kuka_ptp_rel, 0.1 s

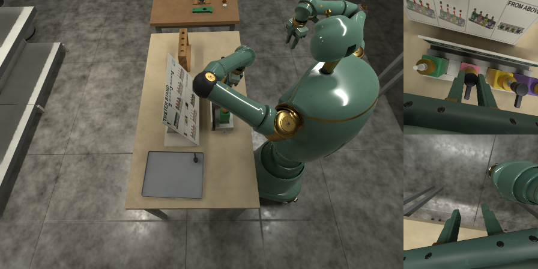R joints 95 74 -71 131 -126 129 -58, 361 -314 223, 0 0 -100, -94 35 0, 40. L joints 123 27 -110 121 123 -104 168, 433 134 196, 24 24 -94, 71 -70 0, 23. Torso joints 302. Base. Camera -18 704 1071, 34 -30 -89, -70 -71 -3

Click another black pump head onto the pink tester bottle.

L: PTP_REL {A1 -0.18, A2 -0.03, A3 -0.06, A4 -0.11, A5 -0.22, A6 0.07, A7 -0.06}
L: GRIP(13.1)
